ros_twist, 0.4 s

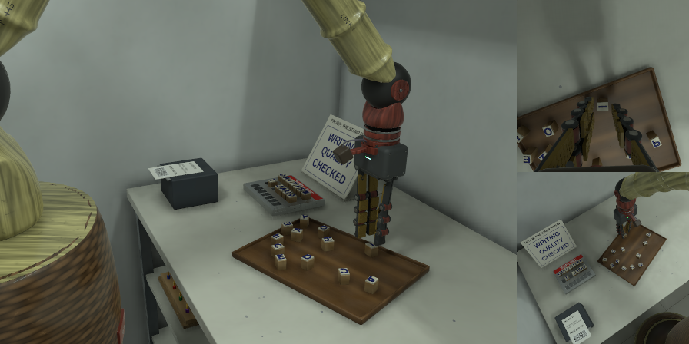R 654 173 58, 0 0 -100, 34 -94 0, 28. Base. Camera 330 -682 531, 11 92 -37, 99 -13 0

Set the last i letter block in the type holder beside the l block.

twist: {linear: {x: 0.000, y: 0.000, z: -0.004}, angular: {x: 0.00, y: 0.01, z: 0.00}}
gripper: {position: 0.028}
cmd_vel: {linear: {x: 0.000, y: 0.000}, angular: {z: 0.000}}
